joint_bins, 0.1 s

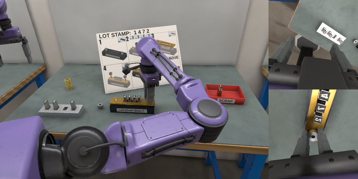R joints 134 93 61 105 -39 -132 149, 408 -496 67, -1 1 -100, 100 2 -1, 24. L joints 138 -14 33 40 29 -120 73, 557 -6 249, 0 0 -100, 0 -100 0, 94. Torso joints 631. Camera -242 -290 519, 84 -19 -52, -25 -97 -5

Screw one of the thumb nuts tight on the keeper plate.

128 128 128 128 128 128 128 102 128 128 128 128 128 128 128 255 128
